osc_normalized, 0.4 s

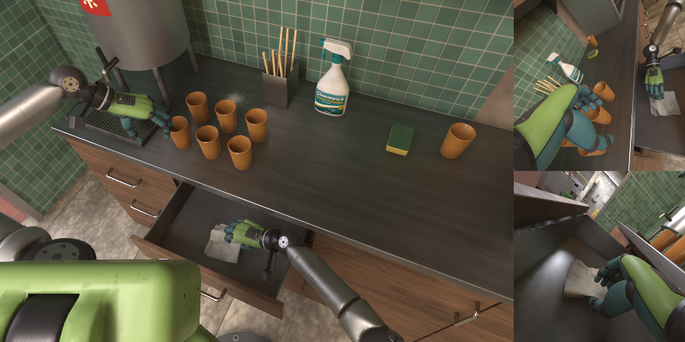R 381 177 770, -5 41 -91, -14 90 41, 29, tips 15 25 124, 21 69 125, 4 69 125, -13 70 122, -27 72 109. L 408 411 1123, 6 -8 -100, -67 74 -10, 58, tips 15 -10 124, 21 -83 125, 4 -83 125, -13 -84 121, -27 -86 109. Camera 109 -160 1771, 44 36 -82, 55 -83 -7

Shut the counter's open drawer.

[0.004, -0.083, 0.251, 0.000, 0.000, 0.000, 0.39, 0.000, 0.000, 0.000, 0.000, 0.000, 0.000, 0.000, 0.000, 0.000, 0.000, 0.000, 0.000, 0.000, 0.000, 0.000, 0.000, 0.000, 0.000, 0.000, 0.000, 0.000, -0.20, 0.000, 0.000, 0.000, 0.000, 0.000, 0.000, 0.000, 0.000, 0.000, 0.000, 0.000, 0.000, 0.000, 0.000, 0.000]
